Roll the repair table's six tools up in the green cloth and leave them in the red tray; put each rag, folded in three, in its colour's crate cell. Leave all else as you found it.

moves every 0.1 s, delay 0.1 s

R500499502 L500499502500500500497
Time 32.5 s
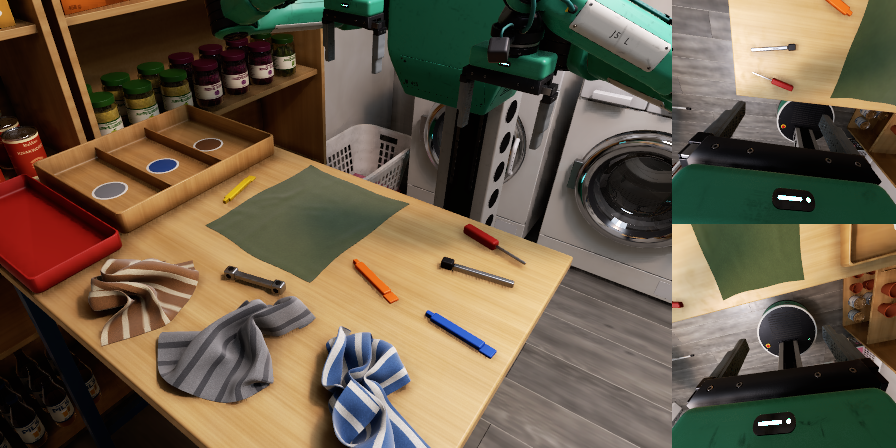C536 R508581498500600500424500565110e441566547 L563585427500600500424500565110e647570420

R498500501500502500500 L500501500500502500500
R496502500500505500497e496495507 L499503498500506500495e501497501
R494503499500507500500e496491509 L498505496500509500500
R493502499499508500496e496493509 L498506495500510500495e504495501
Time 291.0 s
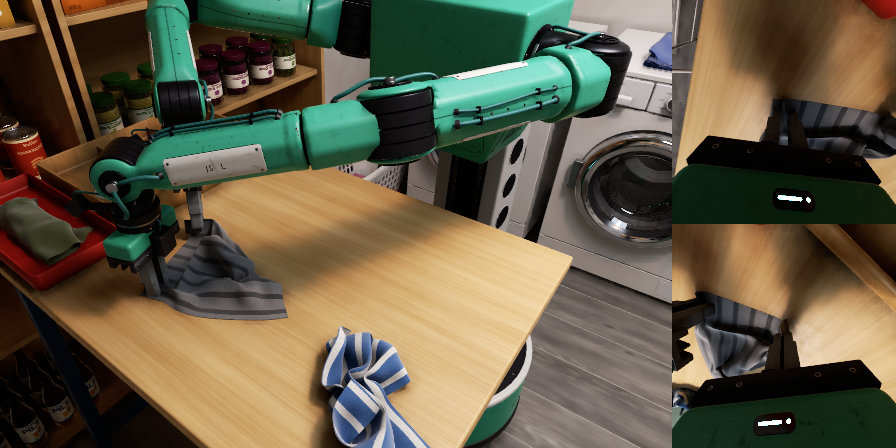C536 R438632432502598478484522596003e415554531 L429637396500600500531500595011e522569404

L503503503
L503503503501500500497
hold
L502503503
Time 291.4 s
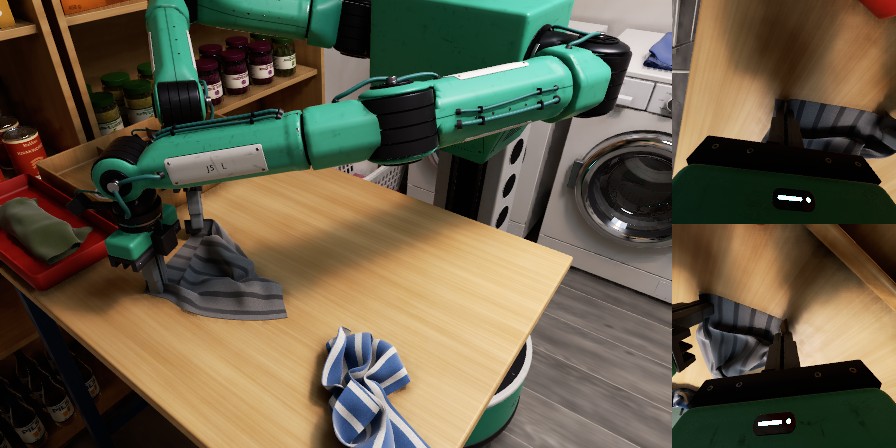C536 R438632432502598478484522596003e415554531 L429637397499600500531500595003e522569404

L503503503
L503503503
hold
hold
R503496500501505499500e501495497 L504494503502500498500
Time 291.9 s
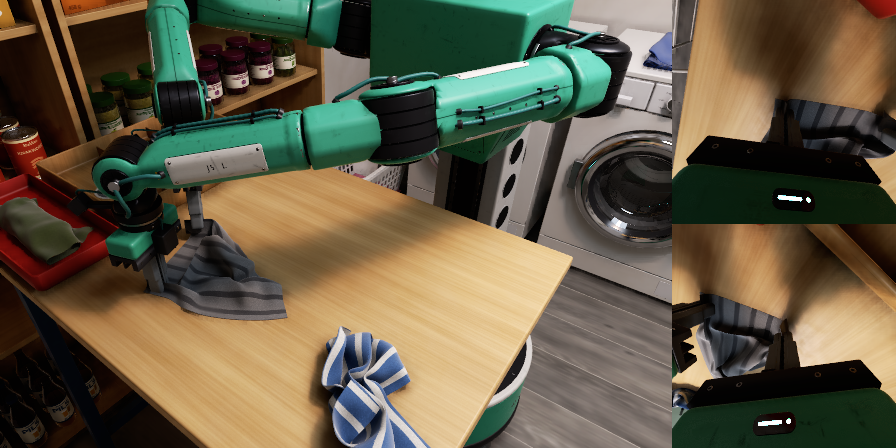C536 R438632432502598478484522596003e415554531 L430637397499600500531500595003e522568403

R505492501502509498500 L506484504504500496500
R507490503502512498500 L508473503505500496500
R508489504502514498500 L511467503506501495500
R508488503503515498500 L512466502506500495500
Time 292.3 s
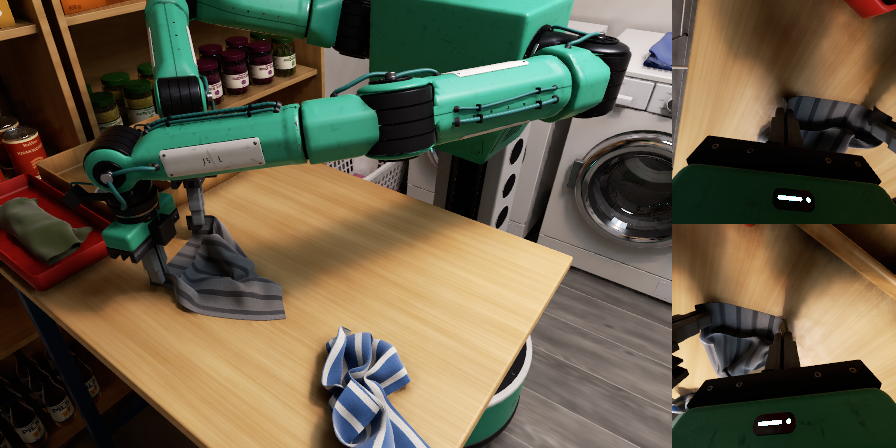C536 R439629432502598480496520598003e416551530 L431631398504600505531494595003e522567404

R508487502503516498500 L511468503504500496500
R509485502502515498500 L512470502502501497500
R511483503502513498500 L514472503e504483494
R512483502502511498500e503489495 L515473503501502498500e508482495
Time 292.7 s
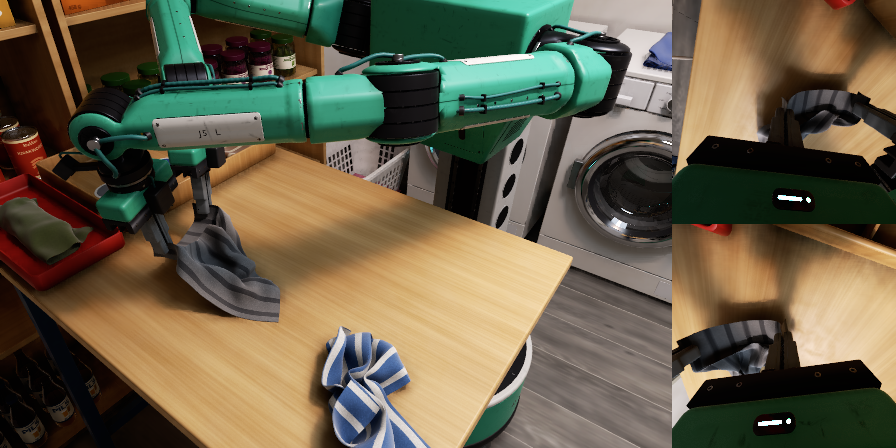C536 R442624433501599484520516597003e417547529 L435617399510599511531486594003e523561403

R514481501502508498500 L516472503500503497500
R517478502501506498500 L517473503499503497500
R519474502499505497500 L519474502499503497500
R522470503499504497500 L520474502499504497500
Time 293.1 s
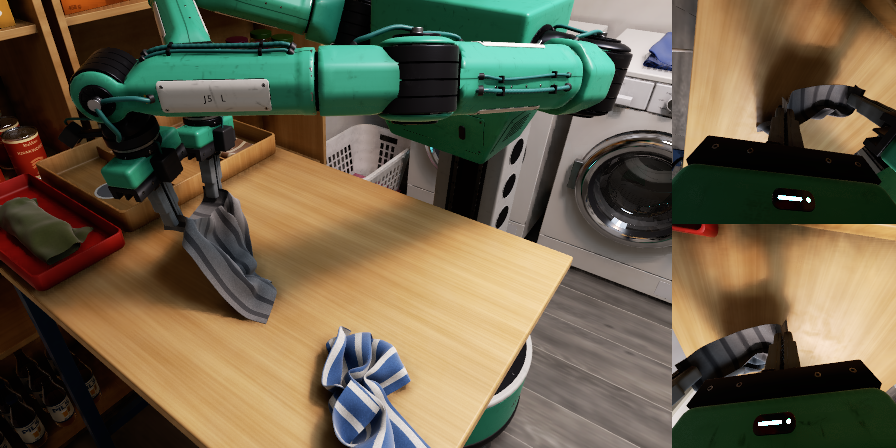C536 R448615434502599486533513594003e418542529 L441606400514598510534486593003e527552399

R525467502499503497500 L521475502498505496500
R527467500498503496500e505485500 L521476502498504496500
R527467500498503496500e506484499 L520477502499504497500
R528468500498503496500e506487498 L520478502499504497500
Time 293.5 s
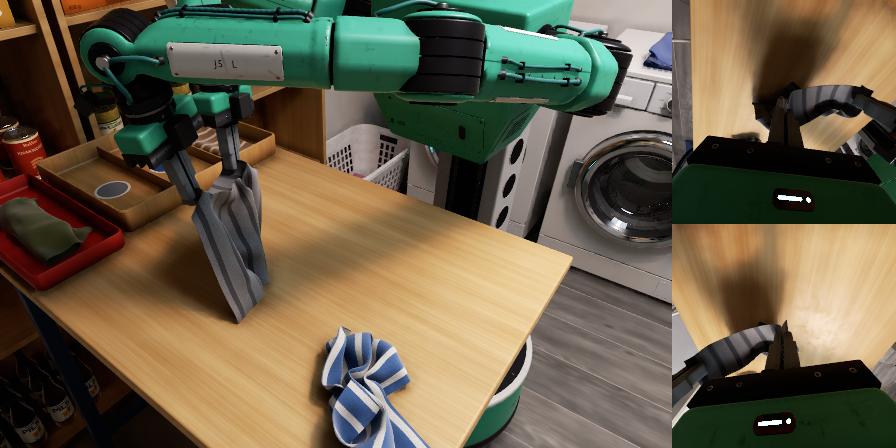C536 R458602435506598483539513591003e420536530 L450595401520598506539486591003e532544396

R528471499498503496500e505489497 L521478500498504497500e510484497
R529474498498503496500e506488494 L523478500498504497500
R530476498499504497500 L525478500499504497500
R532477497499504497500 L526479498499504497500
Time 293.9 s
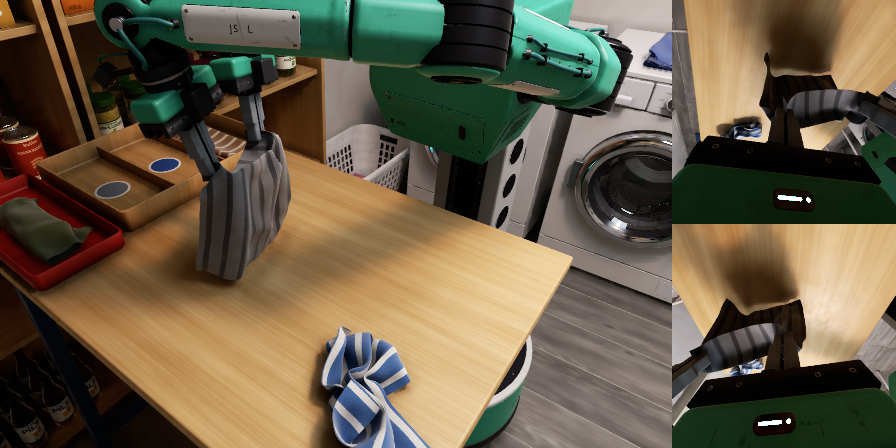C536 R470589435511597480544513589003e423530529 L458585402524597503544487589003e538536393

R533477495498504497500 L526479496498504497500e515482495
R534478495498504496500 L527480496498504497500e517476498
R534479496498504497500 L527482498499505497500e518475500
R535482495498504497500 L528485498499505497500e519477500
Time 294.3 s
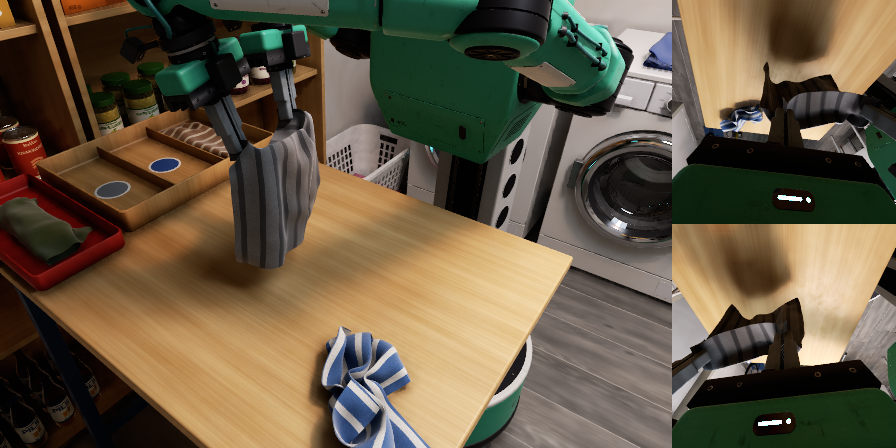C536 R484579433515596477550513586003e427523525 L469576401528596498549487586003e547528390

R536484494498504497500 L529487497499504497500e519483496
R537486493499505497500 L529489497499504498500e520485495
R537488493499505498500 L530491497499504498500e522481498
R540490492498505498500 L534493496499505498500e525483496
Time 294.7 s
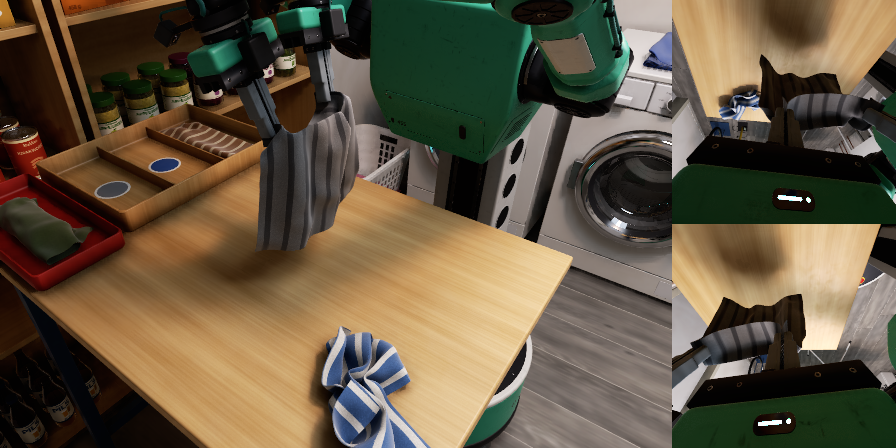C536 R499572431517595474556513582003e433516519 L481571400532595495554486583003e556518389

R542492491498505498500 L536494495499505498500e527489491
R542493490499505498500 L535495495499505498500
R541493490499505498500 L532496496499505498500
R534495493498504498500 L526497497499504499500
